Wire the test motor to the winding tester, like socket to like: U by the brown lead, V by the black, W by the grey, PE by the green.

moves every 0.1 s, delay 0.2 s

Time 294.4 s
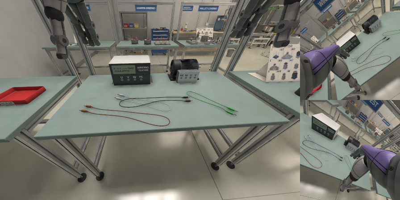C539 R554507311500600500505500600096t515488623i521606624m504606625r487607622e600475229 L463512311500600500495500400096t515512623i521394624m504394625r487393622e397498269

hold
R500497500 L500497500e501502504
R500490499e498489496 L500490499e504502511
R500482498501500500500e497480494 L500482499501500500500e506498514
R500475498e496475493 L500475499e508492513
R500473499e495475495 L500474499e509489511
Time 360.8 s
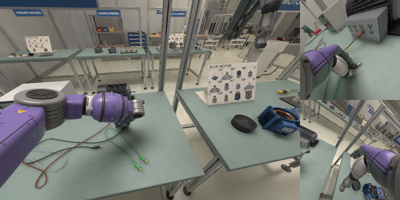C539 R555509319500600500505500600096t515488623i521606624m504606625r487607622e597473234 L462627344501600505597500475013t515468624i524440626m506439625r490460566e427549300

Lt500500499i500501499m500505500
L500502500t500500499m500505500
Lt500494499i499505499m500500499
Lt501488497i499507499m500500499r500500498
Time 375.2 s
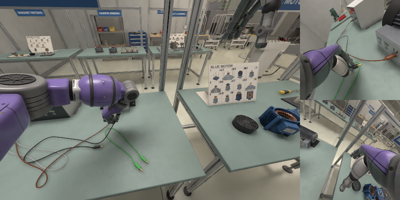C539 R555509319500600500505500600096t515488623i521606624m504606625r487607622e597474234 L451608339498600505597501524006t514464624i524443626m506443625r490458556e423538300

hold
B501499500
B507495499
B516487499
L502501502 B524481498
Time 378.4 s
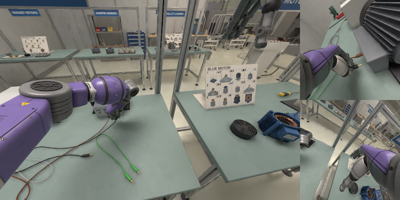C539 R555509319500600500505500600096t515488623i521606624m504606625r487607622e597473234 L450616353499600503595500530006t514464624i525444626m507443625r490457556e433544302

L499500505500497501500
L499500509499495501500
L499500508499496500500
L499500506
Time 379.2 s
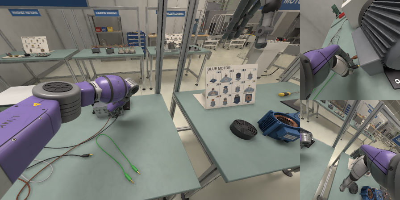C539 R555509319500600500505500600096t515488623i521606624m504606625r487607622e597473234 L449616357499600502594501535006t514464624i525444626m507443625r490457556e439545303

L499499505
L500499505
L500500504
hold
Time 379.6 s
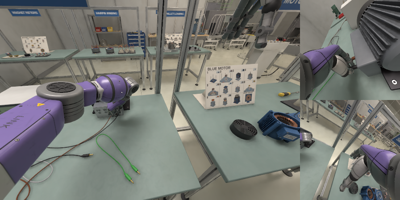C539 R555509319500600500505500600096t515488623i521606624m504606625r487607622e597473234 L449616359499600502594501535005t513464624i525444625m506443625r490457556e441545304

hold
hold
L500500504t504479492i497511496m499509495
L500500507m499510495
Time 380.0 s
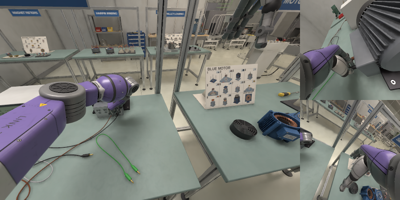C539 R555509319500600500505500600096t515488623i521606624m504606625r487607622e597473234 L449616359498600502594501535005t513464624i525444625m506443625r490457556e442546304

L500500508
L501500507
L501500507t505479492
L501500508
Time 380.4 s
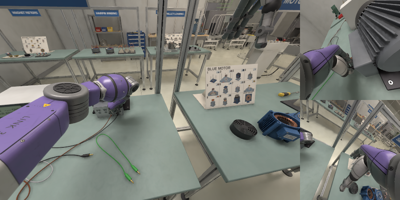C539 R555509319500600500505500600096t515488623i521606624m504606625r487607622e597473234 L449616361498600501594501535005t512463624i524444626m506443625r490457556e444546304

L501500509
L501500510
hold
hold
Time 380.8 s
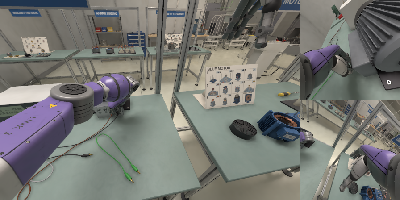C539 R555509319500600500505500600096t515488623i521606624m504606625r487607622e597473234 L449616363498600501594501535004t511462624i524443626m506442625r490457556e448547305

hold
L500500502
L500500499
L499500497
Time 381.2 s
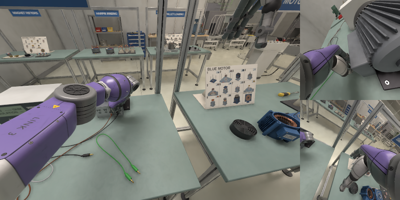C539 R555509319500600500505500600096t515488623i521606624m504606625r487607622e597473234 L449616363498600501594501535004t511461623i524443626m506442626r490457556e449548305

L499500496
hold
hold
L500500498t503485495i498510497m500508497
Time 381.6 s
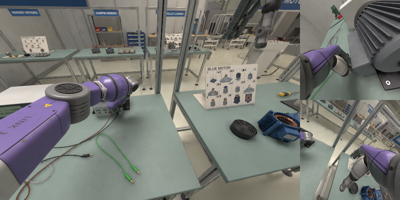C539 R555509319500600500505500600096t515488623i521606624m504606625r487607622e597473234 L449616362498600503594501535004t513462624i524443626m506443625r490457556e444546304

Lt503491497i498507498m500505498r500501501
Lt502494498i498505498m500503499r500501502
L500499498t502497499i499502499m500500499r500501504
Lt501503500i500495499m500495500r500501505
L500498499t501507500i501490500m500491500r500501506
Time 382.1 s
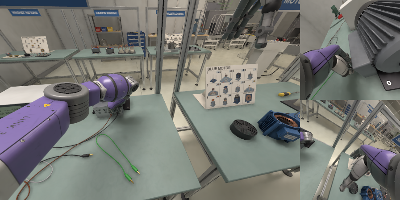C539 R555509319500600500505500600096t515488623i521606624m504606625r487607622e597473234 L448615362498600502594501535005t514464624i524444626m506443625r490458557e444546304

L500496499t500508500r500501506
L501489496500501500500i500494500e493489501
L502482491500502500500e484483500
L505478481500508500500
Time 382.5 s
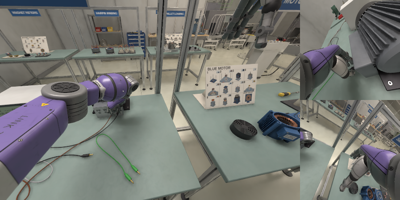C539 R555509319500600500505500600096t515488623i521606624m504606625r487607622e597473234 L449614361498600502594501535020t515471624i525435626m506435625r490459565e443546304

L510478470499515500500
L520482466500520500500
L530490466500524500500
L535496470499527500500e496490499
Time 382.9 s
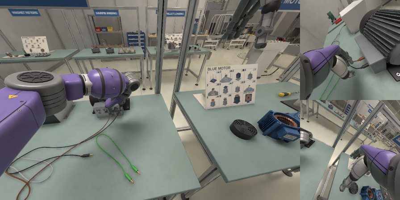C539 R555509319500600500505500600096t515488623i521606624m504606625r487607622e597473234 L452605351498600503598501519023t515472624i524434625m506435625r490459566e431537303

L537499472499529500500
L537501474499530500500
L536501476499530499500
L536501477500531499500e508495502
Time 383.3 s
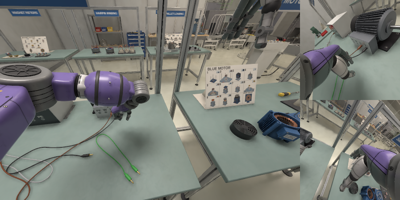C539 R555509319500600500505500600096t515488623i521606624m504606625r487607622e597473234 L467603338499600504597501477023t515472624i524434625m506435625r490459566e428533302

L537502477500531499500e511494503
L536502477500531499500e512495503
L536502476500531500500e512497503
L535502477500530500500e514497503
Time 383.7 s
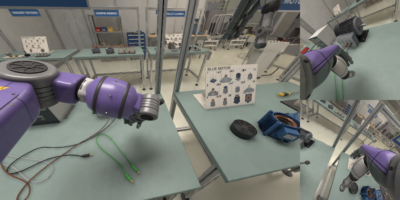C539 R555509319500600500505500600096t515488623i521606624m504606625r487607622e597473234 L484604328502600503576501435023t515472624i524434625m506435625r490459566e431531303

L536502477499529499500e515497503
L538502476499529499500e517498503
L540501475500529499500e520499503
L539502475500525499500e522500503
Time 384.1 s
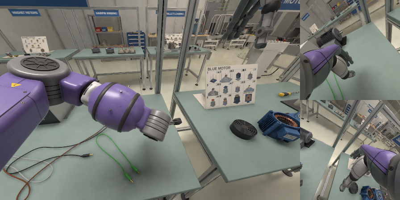C539 R555509319500600500505500600096t515488623i521606624m504606625r487607622e597473234 L500604317503600502539501408023t515472624i524434625m506435625r490459566e438530304

L537502476500522499500e524501502
L533501479500518499500e523501501
L525501484500511500500e519502501
L515501490500506500500e512502500
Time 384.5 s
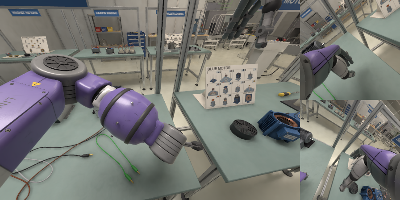C539 R555509319500600500505500600096t515488623i521606624m504606625r487607622e596473234 L516605306504600501502501400023t515472624i524434625m506435625r490459566e448529305

Le502500500
hold
hold
hold
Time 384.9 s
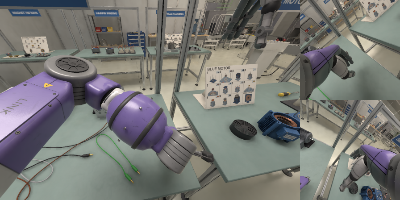C539 R555509320500600500505500600096t515488623i521606624m504606625r487607622e597473234 L522606303504600501494501400023t515472624i524434625m506435625r490459566e454530305

B500501500
B500504501
B500508503
B500512504
B499516505
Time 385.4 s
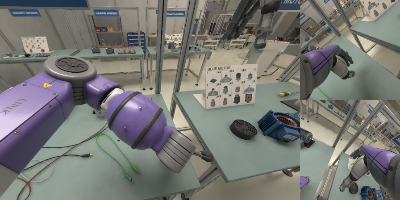C539 R555509320500600500505500600096t515488623i521606624m504606625r487607622e596473234 L522606303504600501495501400023t515472624i524434625m506435625r490459566e454530305

B499519506
B500521507
B500524508
B499527509
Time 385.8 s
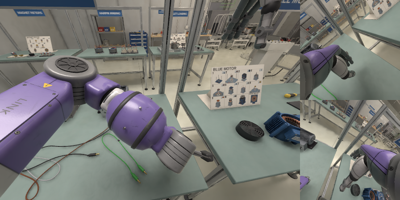C539 R555509320500600500505500600096t515488623i521606624m504606625r487607622e596473234 L522606303504600501495501400023t515472624i524434625m506435625r490459566e454530305

B499529509
B500531510
B500534511
B499535511
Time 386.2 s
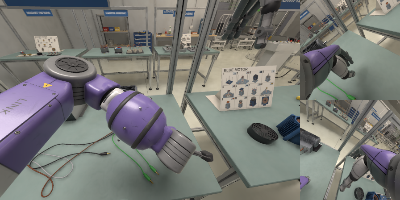C539 R555509320500600500505500600096t515488623i521606624m504606625r487607622e597473234 L522606303504600501495501400023t515472624i524434625m506435625r490459566e454530305

B499536512
B499538512
B499537512
B499538512
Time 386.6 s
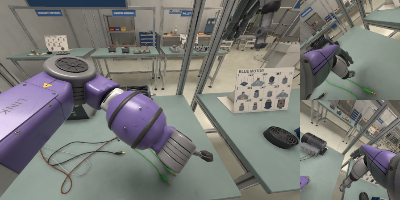C539 R555509320500600500505500600096t515488623i521606624m504606625r487607622e596473234 L522606303504600501495501400023t515472624i524434625m506435625r490459566e454530305

B499539513
B499538512
B499537512
L501500500 B499536512
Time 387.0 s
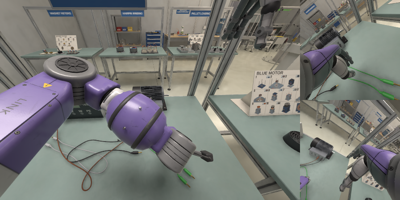C539 R555509320500600500505500600096t515488623i521606624m504606625r487607622e596473234 L522606303504600501495501400023t515472624i524434625m506435625r490459566e454530305

B499535512
B499532510
B500530509
B500528509
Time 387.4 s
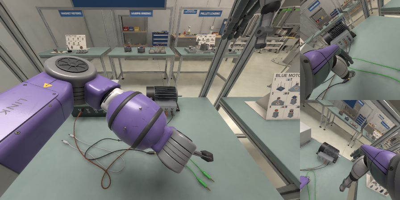C539 R555509319500600500505500600096t515488623i521606624m504606625r487607622e597473234 L522606303504600501495501400023t515472624i524434625m506435625r490459566e454530305

B499526509
B499522507
B500519506
B500516505
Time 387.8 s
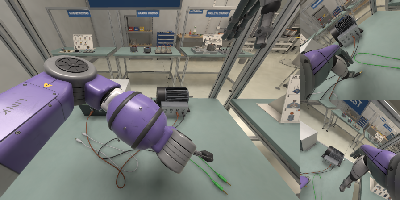C539 R555509319500600500505500600096t515488623i521606624m504606625r487607622e597473234 L522606303504600501495501400023t515472624i524434625m506435625r490459566e454530305

B500513504
B500509503
B500506502
hold
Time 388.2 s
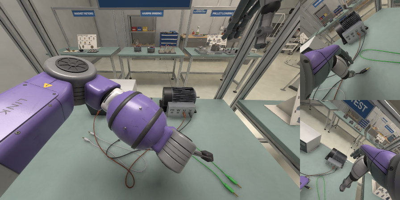C539 R555509319500600500505500600096t515488623i521606624m504606625r487607622e597473234 L522606303504600501495501400023t515472624i524434625m506435625r490459566e454530305

hold
hold
hold
hold
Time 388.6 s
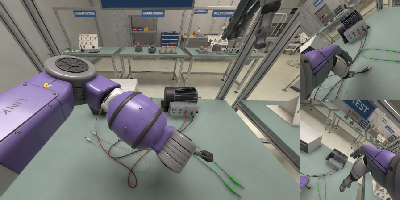C539 R555509319500600500505500600096t515488623i521606624m504606625r487607622e597473234 L522606303504600501495501400023t515472624i524434625m506435625r490459566e454530305

hold
hold
hold
L504510501
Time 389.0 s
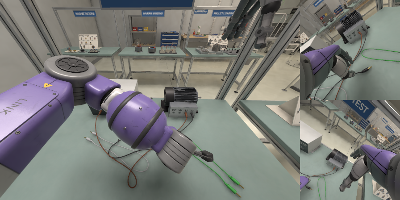C539 R555509319500600500505500600096t515488623i521606624m504606625r487607622e597473234 L522606303504600501495501400023t515472624i524434625m506435625r490459566e454530305

L508520502
L509525502499499499500
L510526502
L509528502e508528497
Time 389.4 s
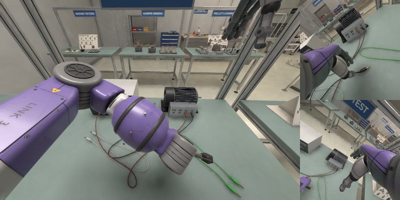C539 R555509320500600500505500600096t515488623i521606624m504606625r487607622e597473234 L524612303504600500495501400023t515472624i524434625m506435625r490459566e456534305

L507527501e503531496
L503523500e499528496
L501516500e496524496
L500509500
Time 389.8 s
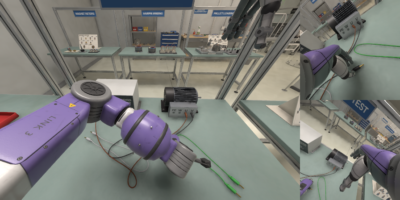C539 R555509320500600500505500600096t515488623i521606624m504606625r487607622e597473234 L528624304505600500496500400023t515472624i524434625m506435625r490459566e459545304

L500504500
L500502500
hold
hold
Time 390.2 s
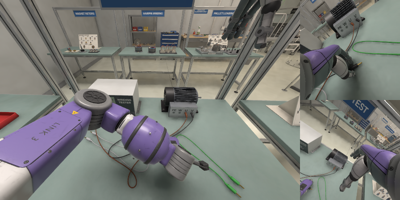C539 R555509319500600500505500600096t515488623i521606624m504606625r487607622e597473234 L528627304505600500496500400023t515472624i524434625m506435625r490459566e458552303

Lm500499501
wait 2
Lt500495500i500505500m500504500
Lm500505500
L500501500t500495500i500505500
Lt500496500i500505500m500505500
Lt500496500i500505500m500504500
Lt500495500i500505500m500504500
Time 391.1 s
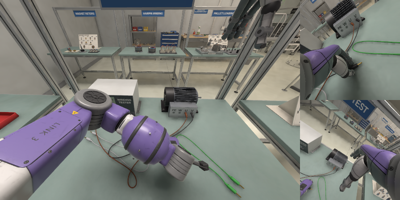C539 R555509319500600500505500600096t515488623i521606624m504606625r487607622e597473234 L528627304505600500496500400014t515468624i524439625m506439625r490459566e458552303

Lt500499500i499501500m500505500
Lm500505500
Lt500495499i499503499m500501500
L500502500t501489497i499506498m500501499r500500499
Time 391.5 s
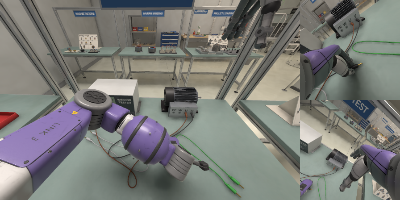C539 R555509319500600500505500600096t515488623i521606624m504606625r487607622e597473234 L528627304505600500495500400009t515466625i524442626m507443625r490459566e458552303

Lt501484495i499508498m499502498r500500497
L500501500t501484495m499504498
Lm499505497r500500497
Li498508497r500500497
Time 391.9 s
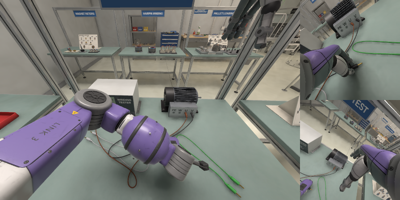C539 R555509319500600500505500600096t515488623i521606624m504606625r487607622e597473234 L528627304505600500495500400007t515465625i524443626m506444625r490459565e458552303

hold
Lr500500497
hold
Lr500499497
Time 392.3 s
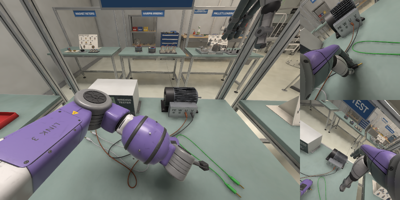C539 R555509319500600500505500600096t515488623i521606624m504606625r487607622e597473234 L528627304505600500496500400006t514465625i524443626m506444625r490459561e458552303

hold
hold
Lr500499498
hold
hold
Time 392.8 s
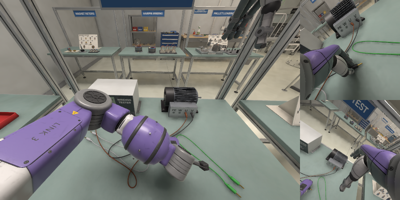C539 R555509319500600500505500600096t515488623i521606624m504606625r487607622e597473234 L528627304505600500496500400006t514465625i523443626m506444625r490458556e458552303

hold
L501489500500499500500
L502475501500498500500
L501462502500494500500e501480504
L495456503500489500500e500477504
L481460508500484500500e489480503
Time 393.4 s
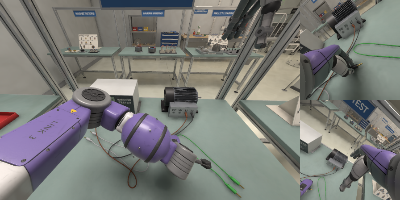C539 R555509319500600500505500600096t515488623i521606624m504606625r487607622e597473234 L528622304505600500497500400006t514465624i523443626m506444625r490457556e458550304

L467471513500482500500e477486502
L457483516500480501500e469492501
L452494517500478501500e468496499
L453500517500477500500e471489498
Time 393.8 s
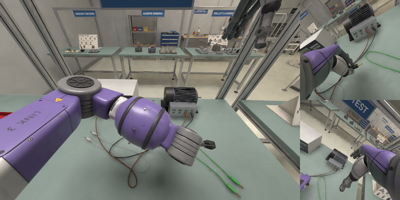C539 R555509320500600500505500600096t515488623i521606624m504606625r487607622e596473234 L520606307506600501519500402006t514465624i523443626m506444625r490457556e452541305

L453502517500476500500e471490497
L454503517500476501500e471498495
L454503517500476501500e471502493
L454503516500476500500e472502492
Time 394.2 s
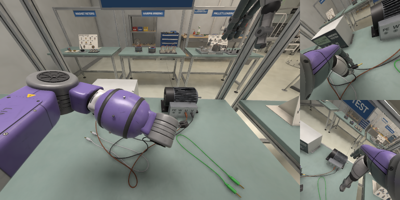C539 R555509319500600500505500600096t515488623i521606624m504606625r487607622e597474234 L499604315505600503551500414006t514465624i523443626m506444625r490457556e438538304

L454503516499475500500e472502491
L453503517499475501500e473503490
L455503517500477501500e476502490
L453503517500477501500e476501489
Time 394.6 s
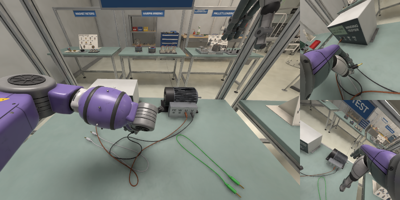C539 R555509320500600500505500600096t515488623i521606624m504606625r487607622e597474234 L479606323504600504580499440006t514465624i523443626m506444625r490457556e425539301

L454502516500478500500e478500489
L453503516501479500500e479500488
L453503517501480501500e482501489
L454502517500482501500e483500489
